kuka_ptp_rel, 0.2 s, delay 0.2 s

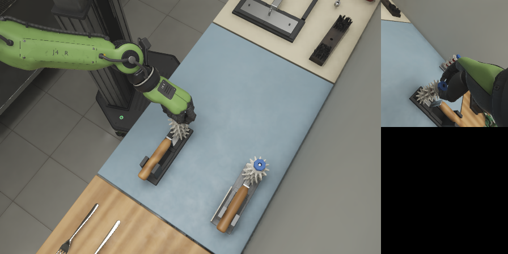R joints -43 62 115 -40 63, 322 -419 150, 4 -16 -99, 99 -15 6, 22, tips 14 28 124, 24 65 125, 7 65 124, -10 41 63. Torso joints 943. Base. Camera 438 -731 916, -9 35 -93, 98 22 -1

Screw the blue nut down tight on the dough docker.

PTP_REL {A1 7.03, A2 -7.33, A3 0.30, A4 -16.20, A5 10.67}
GRIP(6.6)
SET_thumb({thumb_x 1.0, thumb_y -1.5, thumb_z -0.3})
SET_ring({ring_x 0.0, ring_y 0.0, ring_z -1.2})
